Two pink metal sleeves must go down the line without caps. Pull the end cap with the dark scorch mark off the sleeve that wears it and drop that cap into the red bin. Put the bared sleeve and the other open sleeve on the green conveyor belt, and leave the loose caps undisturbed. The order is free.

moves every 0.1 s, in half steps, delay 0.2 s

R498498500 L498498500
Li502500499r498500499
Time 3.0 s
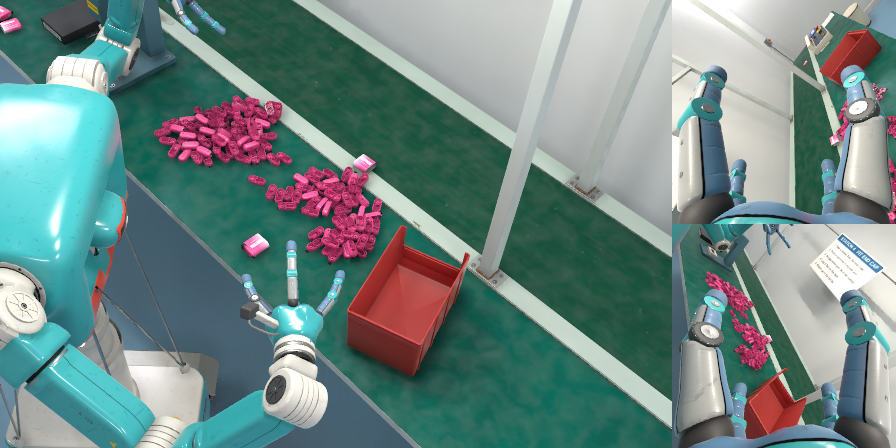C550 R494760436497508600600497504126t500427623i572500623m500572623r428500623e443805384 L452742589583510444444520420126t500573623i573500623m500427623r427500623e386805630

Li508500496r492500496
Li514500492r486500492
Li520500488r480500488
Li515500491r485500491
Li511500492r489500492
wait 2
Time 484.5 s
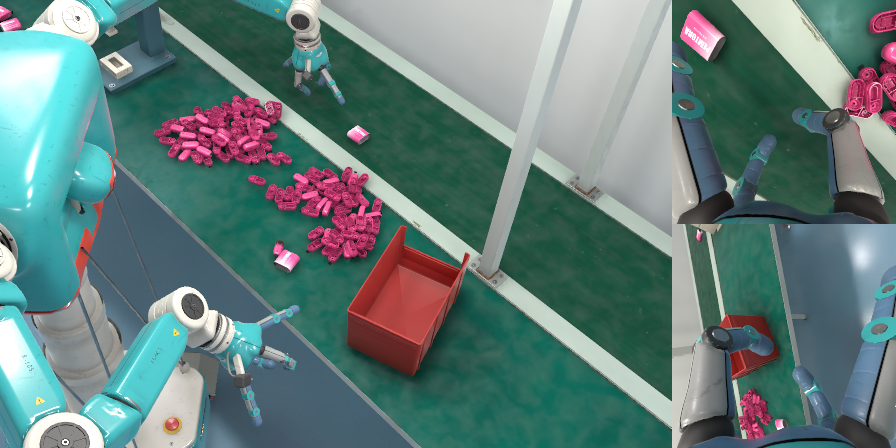C550 R488797418571571499436565540030t500478611i596500608m500522611r404500608e424742354 L502822622510600500427507432027t500520623i596500608m500479623r404500608e427745626

L501518513502500509500
L499502504
hold
hold
hold
hold
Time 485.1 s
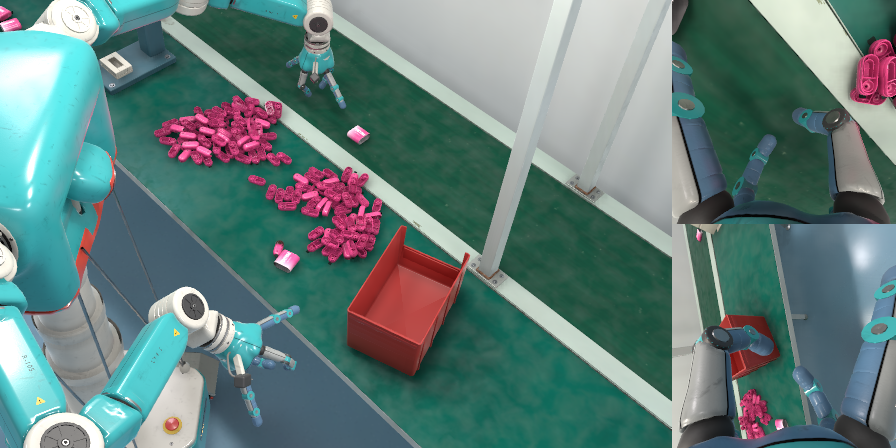C550 R488797418571571498436565540030t500478611i596500608m500522611r404500608e424742354 L503829628499600500426499433027t500520623i596500608m500479623r404500608e435752619

L498472491500500494500t500502500m500498501
L498450477502500486500
L493440457503504480500m500498500
L491442435504510476500
L488454416507516475500
L483464400509520473500
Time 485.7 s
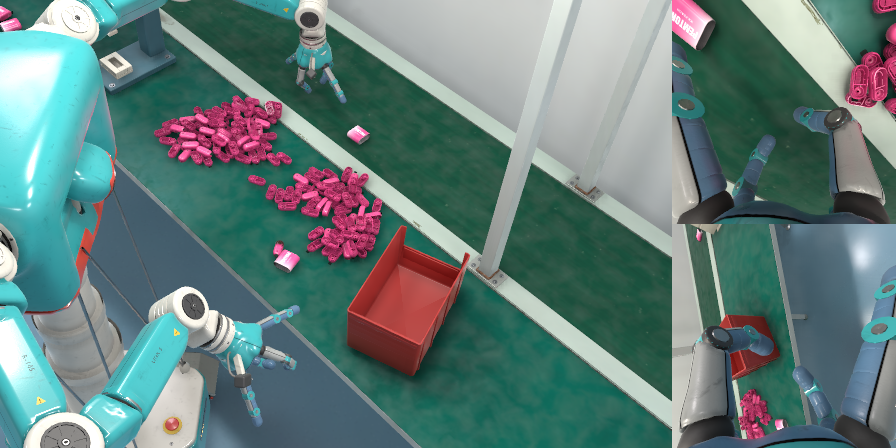C550 R488797418571571498436565540030t500478611i596500608m500522611r404500608e424742354 L503820623509600501426507434031t500522623i596500608m500478624r404500608e429746625

L481470393510522472500
L482474391509522473500
L483478394508522477500
L484480392510524480500
L482484391508524486500
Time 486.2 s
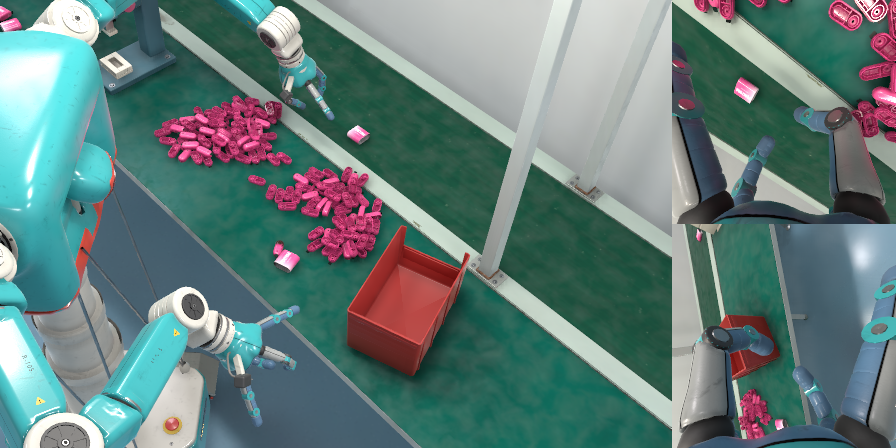C550 R488797418571571498436565540030t500478611i596500608m500522611r404500608e424742354 L499811597534594506420532449032t500522623i596500608m500477623r404500608e422739629

L481490393506524491500
L483498396507524498500
L481504393507524504500e560524454
L481510395505522512500
L480514397505522518500
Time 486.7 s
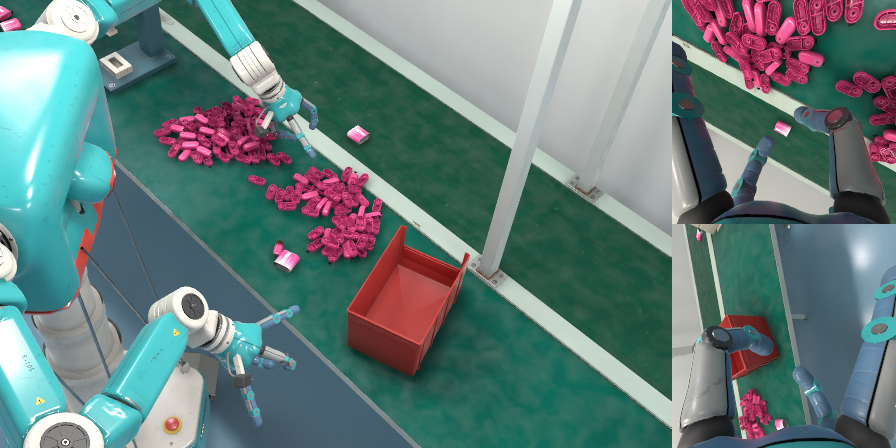C550 R488797418571571498436565540030t500478611i596500608m500522611r404500608e424742354 L495808570546589504416545469032t500522623i596500608m500477623r404500608e430745623

L480520397506522522500
L480522399505522526500
L480524399505522528500
L479528401505522528500
L481536408502518530500
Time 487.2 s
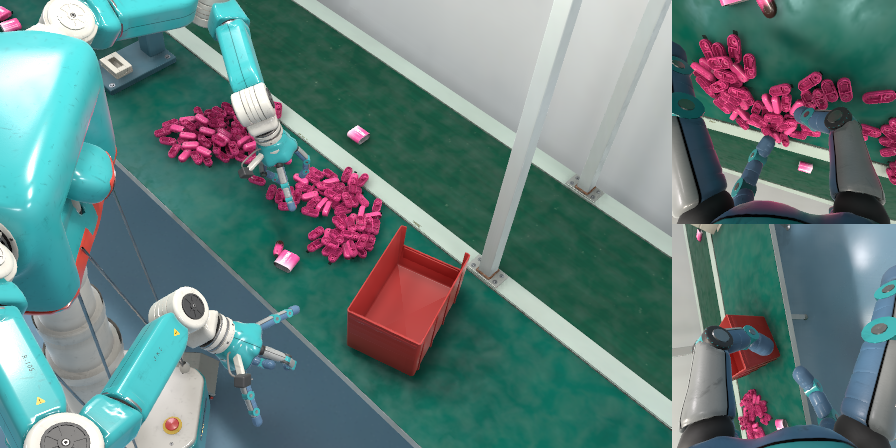C550 R488797418571571498436565540030t500478611i596500608m500522611r404500608e424742354 L490814541532595501406532491032t500522623i596500608m500477623r404500608e448752605

L484544421500512529500
L490542445500508523500
L494536469500502516500
L495520486497500510500
L499504498
